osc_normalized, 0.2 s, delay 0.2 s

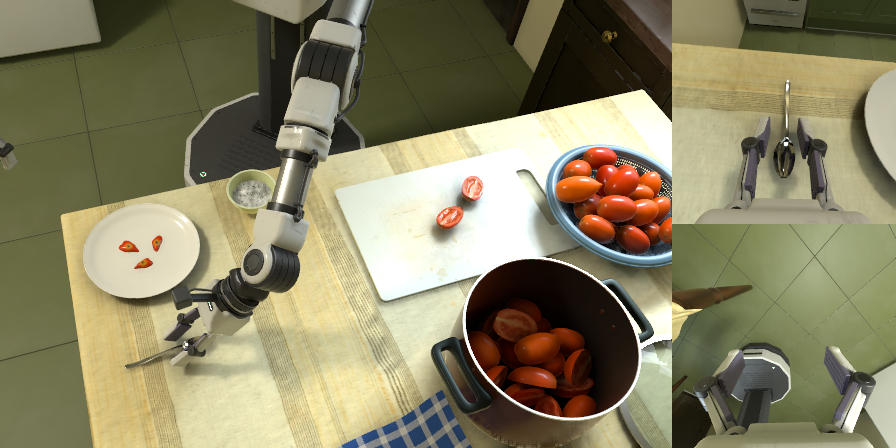R 679 -248 27, 0 0 -100, 0 -100 0, 96. L 843 280 24, 54 -48 -69, -66 -75 0, 35. Camera 1168 637 1001, -55 -20 -81, -43 90 7

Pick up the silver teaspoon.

[0.000, 0.000, 0.000, 0.000, 0.000, 0.000, -1.00, 0.000, 0.000, 0.000, 0.000, 0.000, 0.000, 0.96]
